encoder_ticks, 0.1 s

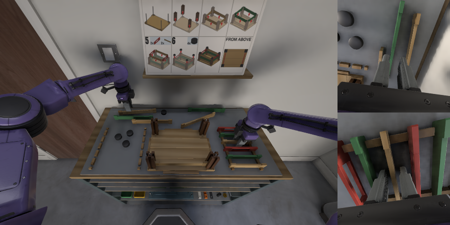R joints 143 60 18 111 -54 -72 -37, 451 -362 31, 0 0 -100, -100 1 0, 26. L joints 111 27 57 64 -34 -94 -34, 629 215 111, 0 0 -100, 100 -2 0, 20. Torso joints 755. Base. Camera 130 -1 592, 69 -1 -72, -1 -100 0
3670,2735,2255,3316,1429,1224,1623,26,3314,2353,2692,2782,1660,983,1663,20,755,0,0,2048

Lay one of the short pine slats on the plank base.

3669,2735,2255,3315,1429,1225,1622,0,3314,2353,2692,2781,1660,983,1662,20,755,0,0,2048
